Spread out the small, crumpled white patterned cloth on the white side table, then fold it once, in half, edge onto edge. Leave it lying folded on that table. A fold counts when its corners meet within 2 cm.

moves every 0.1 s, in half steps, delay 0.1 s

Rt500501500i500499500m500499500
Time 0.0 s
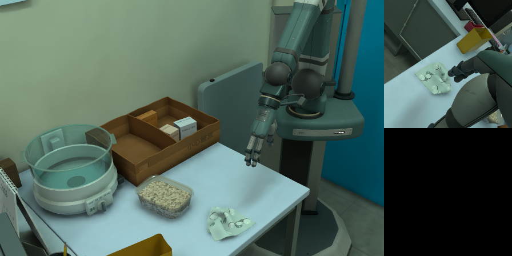C531 R546684510501600500443500418096t515488623i521606624m504606625e600581595

R490500497503502498500t500512501i500488501m500488500
R473500491509504493500t500511501i500486501
R454502483518506488500t500514501i500487500m500488500
R440502479523508484500t500513500i500488500m500488500
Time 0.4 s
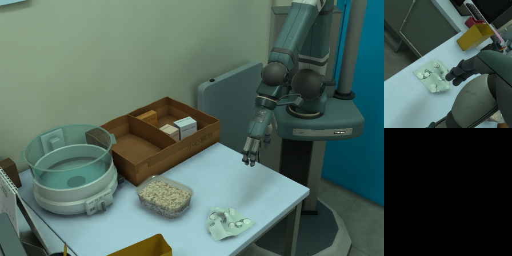C531 R541684508505600506441508420078t515500624i521591625m504594625e596581590

R433502477524510481500t500511500i500495500m500488500
R431502478524510481500t500505500i500495500m500495500
R441502483520508484500t500501500i500499500
R454502488516506488500t500506500i500495500m500499500
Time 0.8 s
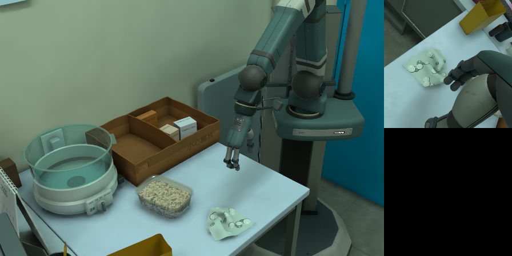C531 R529685504519596522438529427060t515509624i521584625m504585625e584584575

R471500492509504493500t500499500i500499500m500499500
Rt500506500i500495500m500497500
Rt500499500i500501500
Ri500501500
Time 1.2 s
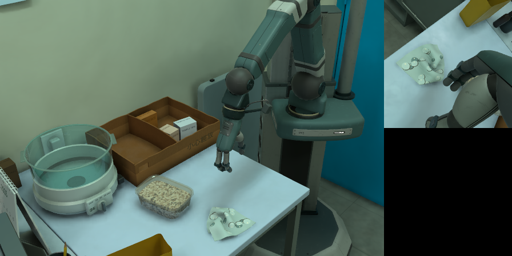C531 R525684503523594526438535430053t515513625i521581625m504583625e580585572

hold
R500502500
hold
hold
Re498492497
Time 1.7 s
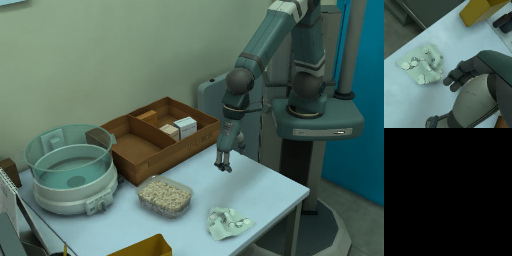C531 R525685503523594526438534430056t515511624i521582625m504582625e580585572

Re495486494
Re494480492
Re491474489
Re491474489
Re491474489
Re491474489
Re491474489
Re491474489
Re491474489
Re491474489
Re491474489
Re491474489
Re491474489
Re491474489
Re491474489
Re491474489
Re491474489
Re491474489
Re491474489
Re491474489
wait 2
R500498500
R500494500e500494500
R500486500e500484500
R500476500e500476500
R500470500e500470500
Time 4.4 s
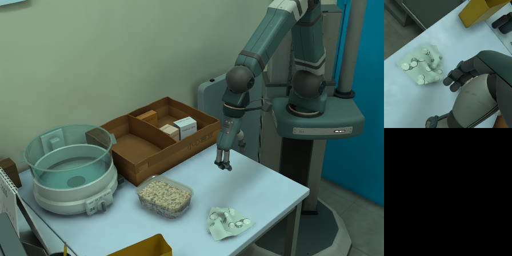C531 R525682503523594526438534430056t515511624i521582625m504582625e581582572

R500464500e500464500
R500456500e500458500
R500450500e501454502
R500446500e502454503
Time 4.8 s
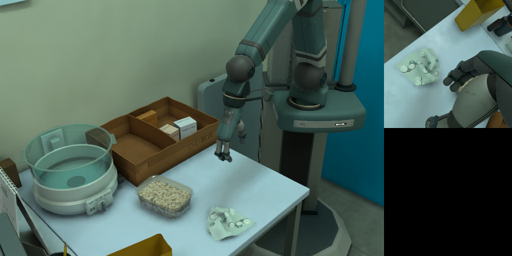C531 R525673503523594526438534430056t515511624i521582625m504582625e581574572

R500450500e502456503
R500456500e500458500
R500458500e500458500
R500458500e500458500
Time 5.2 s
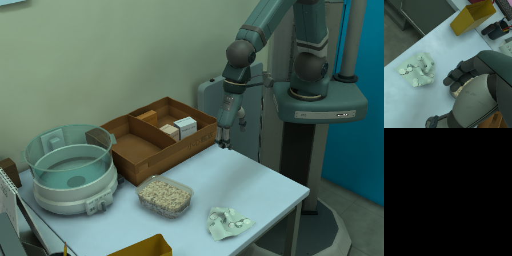C531 R525663503523594526438534430056t515511624i521582625m504582625e581565572

R500460500e500458500
R500458500e500458500
R500458500e500458500
R500460500e499458498
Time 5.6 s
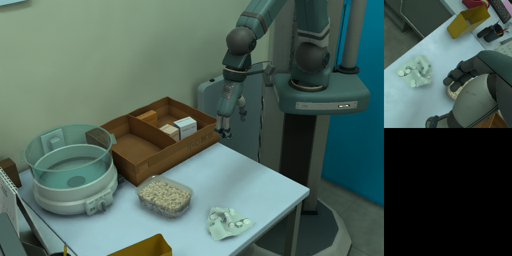C531 R525654503523594526438534430056t515511624i521582625m504582625e581556572

R500458500e500458500
R500458500e500458500
R500458500e500458500
R500460500e499458498
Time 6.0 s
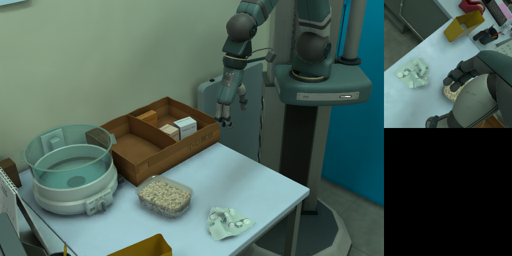C531 R525645503523594526438534430056t515511624i521582625m504582625e581547572

R500456500e500458500
R500456500e500458500
R500458500e500458500
R500460500e499458498
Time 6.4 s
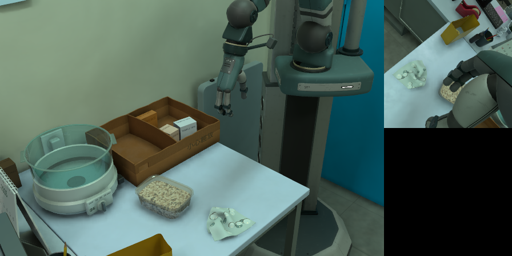C531 R525636503523594526438534430056t515511624i521582625m504582625e581538572

R500458500e500458500
R500458500e500458500
R500460500e500458500
R500458500e500458500
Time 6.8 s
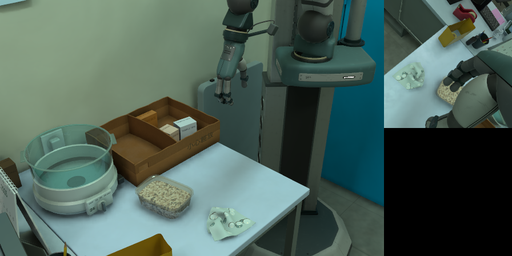C531 R525628503523594526438534430056t515511624i521582625m504582625e581530572

R500456500e500458500
R500456500e500456500
R500458500e499456498
R500458500e500456500
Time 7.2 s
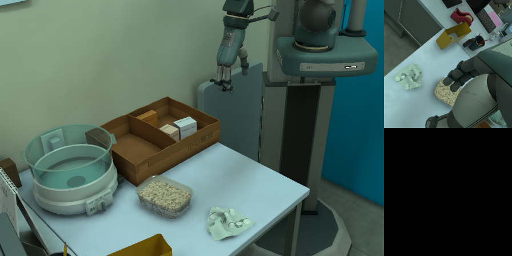C531 R525618503523594526438534430056t515511624i521582625m504582625e581521572

R500456500e500458500
R500458500e500458500
R500458500e500458500
R500458500e500458500
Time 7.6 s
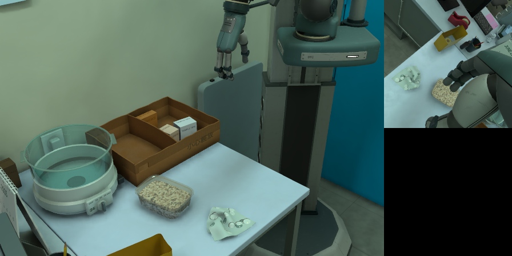C531 R525610503523594526438534430056t515511624i521582625m504582625e581512572

R500458500e500458500
R500460500e499458498
R500468500e498458497
R500476500e496466495
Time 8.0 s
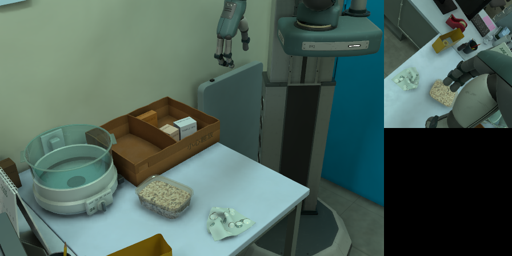C531 R525602503523594526438534430056t515511624i521582625m504582625e581503572

R500484500e499478498
hold
hold
hold
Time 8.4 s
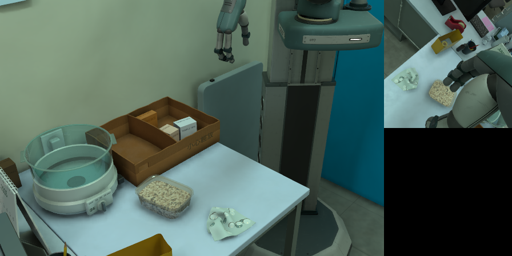C531 R525600503523594526438534430056t515511624i521582625m504582625e580500572

hold
R502524493498496504500t500508500i500492500m500491500
R503554488497490505500t500512500i500488500m500488500
R504582479496486508500t500511500i500488500m500488500
R504596476493482511500t500504500i500495500m500495500
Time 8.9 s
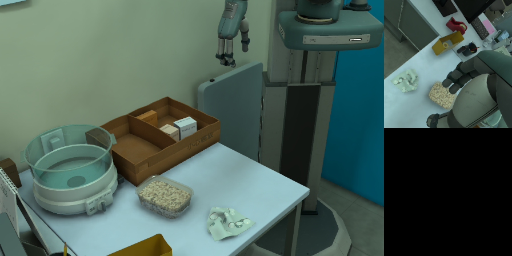C531 R526607501519595525440532426039t515520625i521574625m504573626e578502568

R506604475493482513500t500503500i500496500m500497500
R506606475493482513500t500501500i500498500
R507608474493482513500t500508498i500494499m500496499
R506608472493482513500t500503499i500498499m500499499
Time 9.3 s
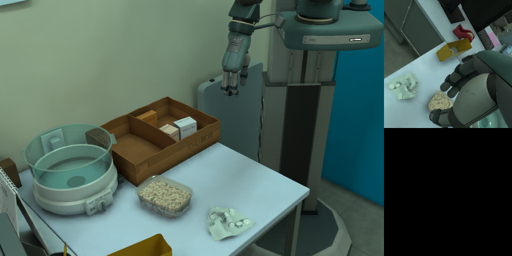C531 R526629496508597523448523418030t515523625i521568625m504569625e570509556

R506608475493482513500t500501500i500501500m500501500
R506606475493482513500
R506606475493484513500
R506608475493484513500
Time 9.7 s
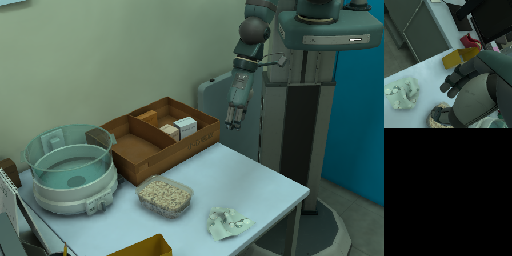C531 R527652491496598519458515411027t515526624i521568625m504569625e562521542

R507608474491482515500
R507608474491482515500
R506608475493484513500
R506608475493484513500
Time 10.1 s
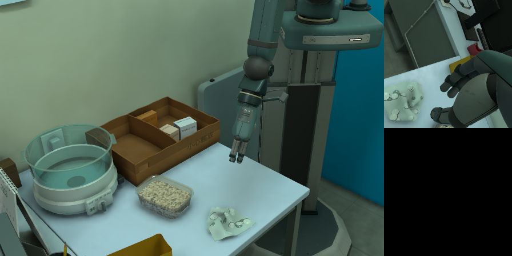C531 R527674486485598513468507406028t515526624i521568625m504569625e556539530

R506608475492484516500
R506608475492484516500
R506606475493486513500
R504604476494486512500
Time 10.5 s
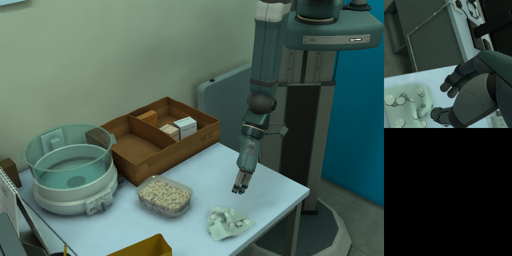C531 R528697480474596506478500402028t515526624i521568625m504569625e554562521

R505592483495490509500
R504574492497494505500
R502558496
R500546497
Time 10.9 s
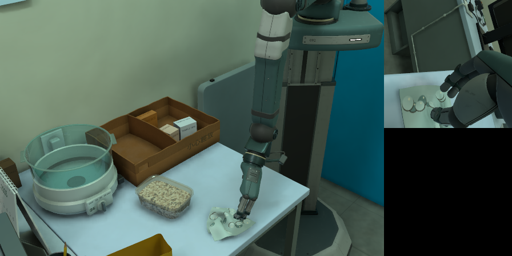C531 R528715478468595502484497401028t515526624i521568625m504569625e554579518

R502532499
R500522500
R500510500
hold
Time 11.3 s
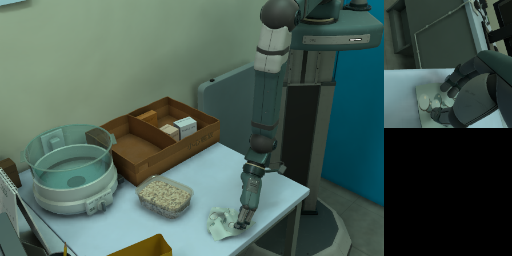C531 R528721477468595502484496401028t515526624i521568625m504569625e554584518

hold
R500506500
R500510500
hold
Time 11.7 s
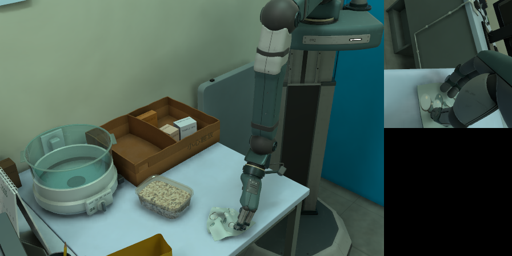C531 R529721477468595501484496401028t515525624i521568625m504569625e554584518

hold
R498506514501508494500
R500504528498514488500
R499502544498522484500
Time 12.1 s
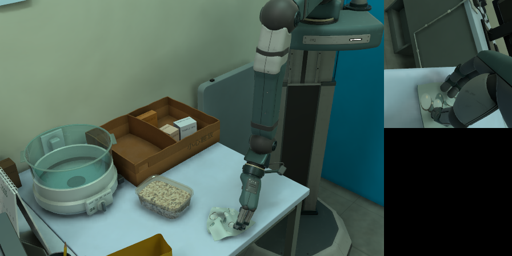C531 R529721479472596502479496402028t515526624i521570625m504569625e553584519

R499502554498528481500
R498502558497530480500t501498500
R498502558497530480500t501498501
R499502560496532482500i501499501
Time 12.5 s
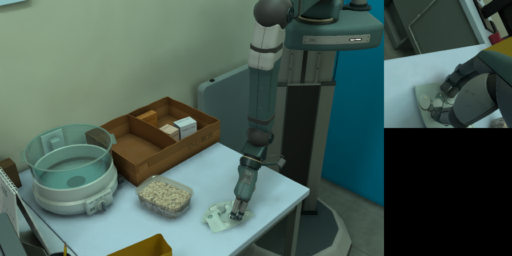C531 R529721490485599504459498409028t515526624i521569625m504569625e549581521

R499504560495532484500
R499504560493532485500t501498500
R500504561493532485500t500498500i500498499
R500504561492534486500i499498499
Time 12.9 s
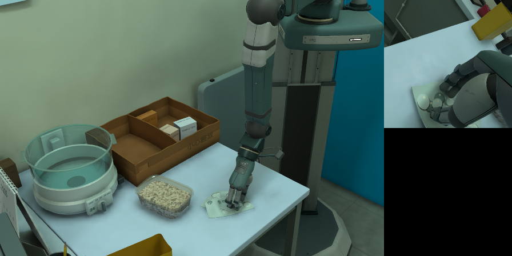C531 R529721502497600501440499420028t516525625i522568626m504569625e544581525

R500504561490534487500
R501502563487534490500
R503502562485532491500i500501500
R503502562485532494500m500499500
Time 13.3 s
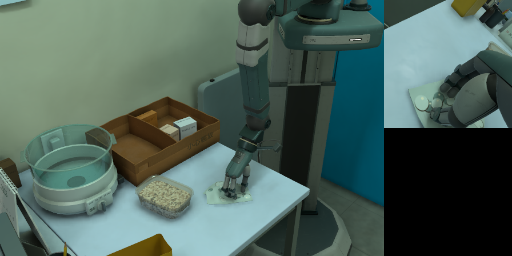C531 R530721513504600491423498437028t516525625i521567625m504569625e538583530

R503502562485532494500t499499500
R506502562485532494500
R506502562483532495500
R507502561482534496500
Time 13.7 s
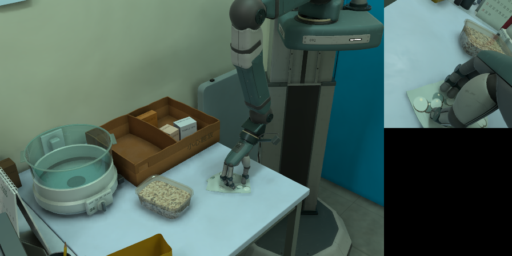C531 R531721525505598479410495456028t516525624i521568625m504568625e533587535

R508502562482532496500
R511502563482532496500t499500500m500501500
R511504563482532499500
R515504564482532499500t499500500
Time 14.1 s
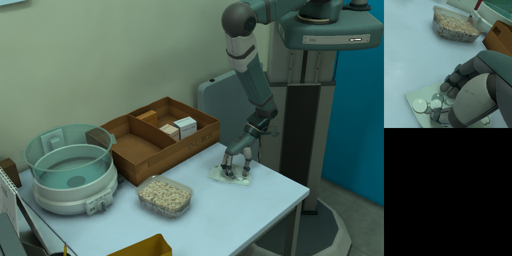C531 R532721537501594466403493478028t515525624i521568625m504568625e528595543

R518504565483532501500
R522504567484530502500m499500501
R528504567487528503500
R526504559488524502500
